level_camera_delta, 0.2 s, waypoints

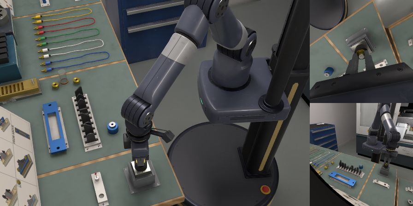R -46 943 608, 0 100 0, 9 0 -100, 19. Base. Camera 1054, 0 75 66, 100 0 0

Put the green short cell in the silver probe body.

R500500500500500500505 B500500500
